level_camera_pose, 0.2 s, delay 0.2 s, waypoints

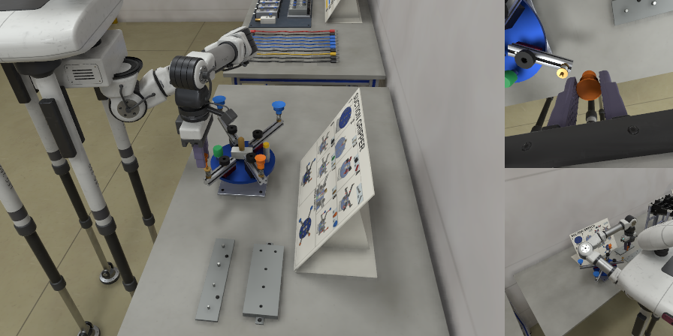R -152 605 782, 0 100 0, -14 0 -99, 26. Base. Camera 820, -3 63 77, 100 5 0
R462651445500600500486500401026 B500500500

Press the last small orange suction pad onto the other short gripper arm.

R462654457500600500482500402000
